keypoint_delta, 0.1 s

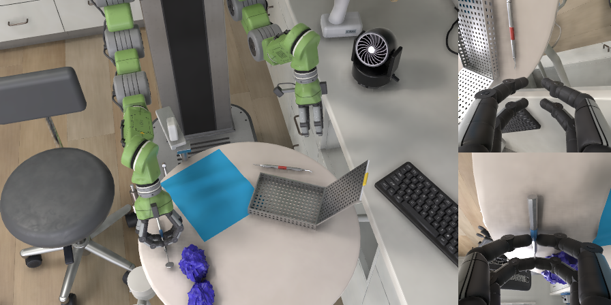R -231 1333 727, 14 87 -48, 96 0 29, 4, tips 18 -10 130, 18 10 130, -18 6 129, -18 -6 129. L 168 1260 1029, 14 91 -38, 15 36 92, 18, tips 18 17 147, 18 -17 146, -18 -17 146, -18 17 146. Camera 1345, -4 80 60, 100 5 0

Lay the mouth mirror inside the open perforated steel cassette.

R500477500505500502496500499t500501500i500497499m500498500r500502500 L500500500499498496501501505t500500500i500500500m500500500r500500500
